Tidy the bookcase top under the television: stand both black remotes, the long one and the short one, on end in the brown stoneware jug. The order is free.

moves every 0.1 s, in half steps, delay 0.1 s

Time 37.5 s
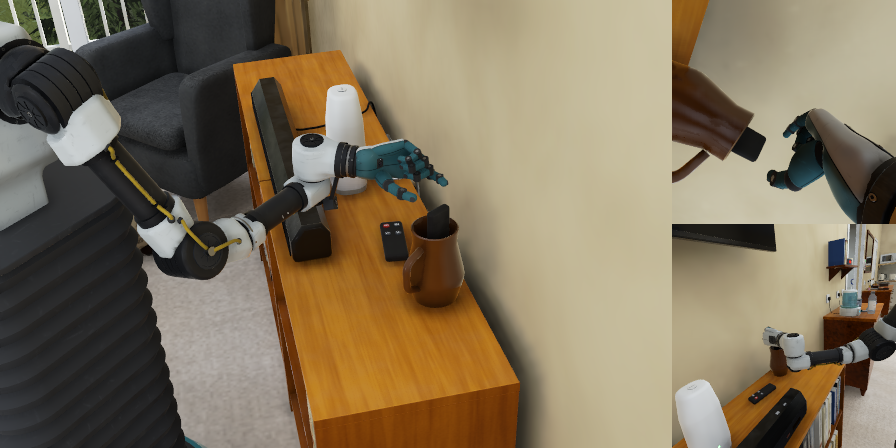C532 R522687571560511421580500560039t515510624i515583626m507544574r490541566l479539560e422688535

R488500529528516519500
R486504529528516519500i500501500
R486504529530518516500
R486508529530518516500
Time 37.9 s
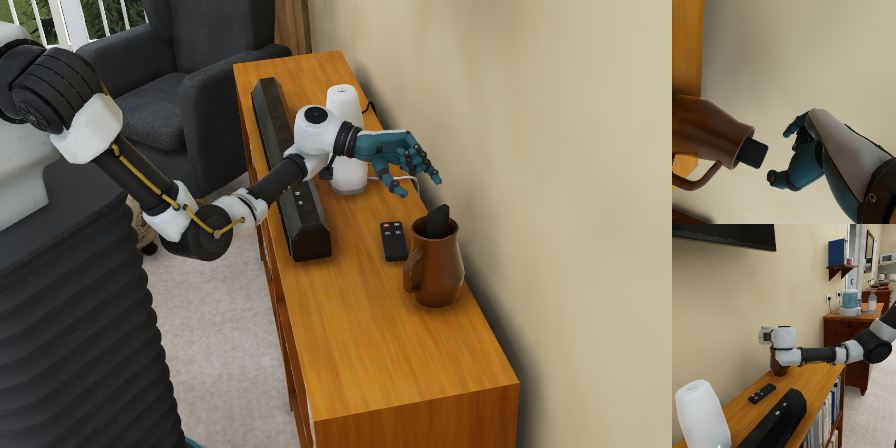C532 R519689578546536419587500549039t515510624i515584626m507544574r490541566l479539560e423685549

R486510529529518514500
R486514529531516514500t500499500
R485518527531516514500
R487520527533516512500
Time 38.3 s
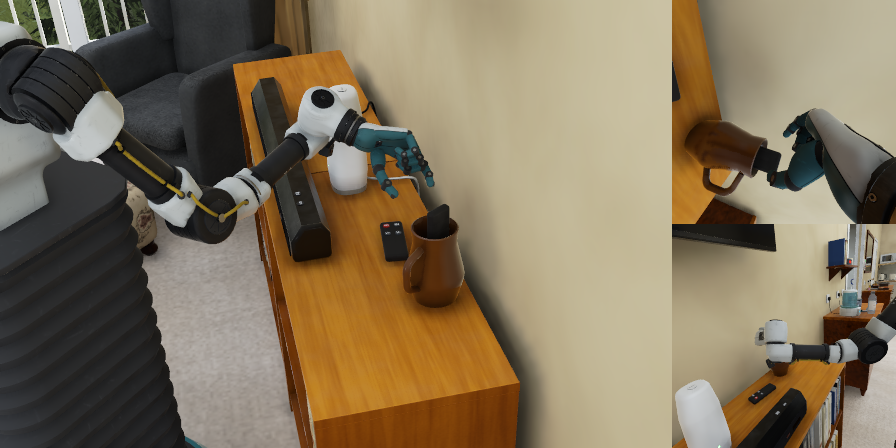C532 R516693583534555423592499540039t515510624i515584626m507544574r490541566l479539560e424683555

R485526527533518512500
R485530526533518512500
R486534523533518510500
R488538521533516510500
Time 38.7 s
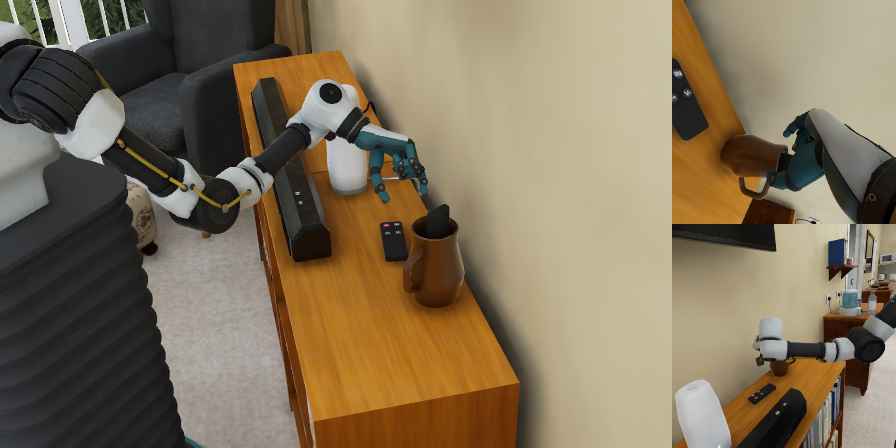C532 R513701590518575437596499527040t515509624i515584626m507544574r490541566l479539560e425680559

R488540521532516508500
R487544519534516505500i500501500
R489550516534516505500
R490554512534516505500
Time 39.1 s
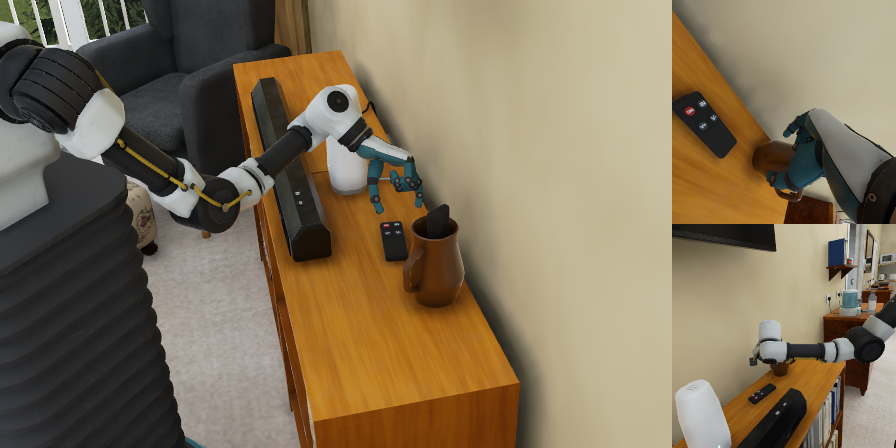C532 R511711595508589454599499516040t515509624i515585626m507544574r490541566l479539560e425681558

R492554510533516503500
R491550508529514502500t500499500
R493538506521510502500
R496520503513506502500
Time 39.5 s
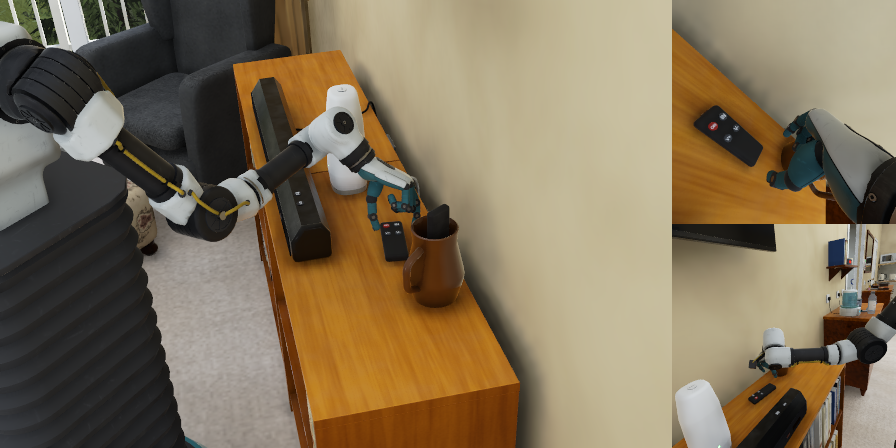C532 R509721597502596471600500507040t515509624i515585626m507544574r490541566l479539560e424682556

hold
hold
hold
hold
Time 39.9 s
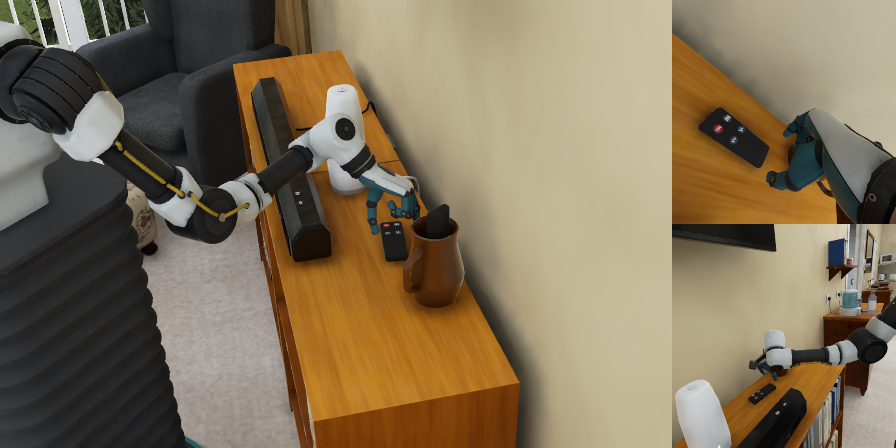C532 R509724597501597474600500505041t515508624i515585626m507544574r490541566l479539560e424683555

hold
R496508501
R496524501500500498500
R496542499
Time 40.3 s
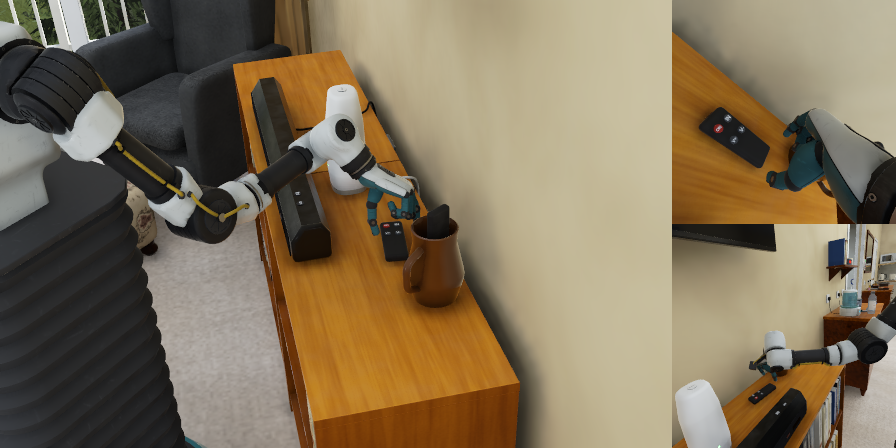C532 R509726597501597474600500505041t515508624i515585626m507544574r490541566l479539560e424683555

R496552499
R496550499
R496540501
R498524500
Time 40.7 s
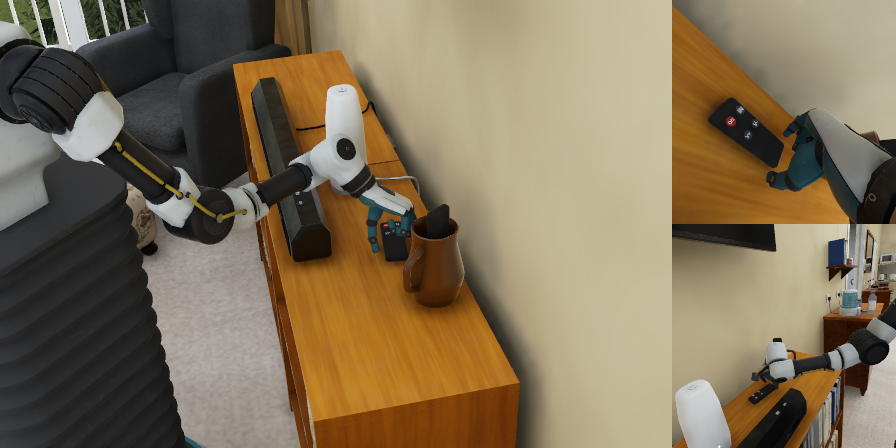C532 R509736597502596474600500505041t515508624i515585626m507544574r490541566l479539560e423683556

R498512500t500505500i500496500
R498504500
R498502498i500496500
Rt500504500i500495500
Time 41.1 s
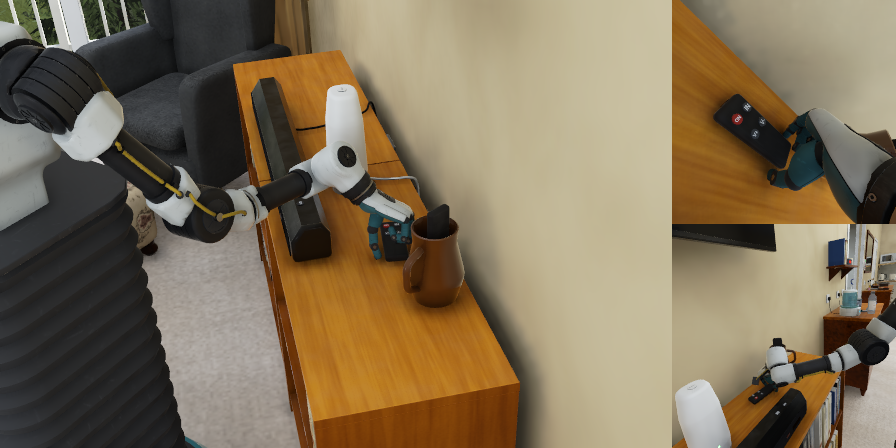C532 R509738597502597474600499505036t515511624i515582626m507544574r490541566l479539560e423683556

Ri500495500
Ri500495500
Rt501504500i501495500
Rt501504500i501494500
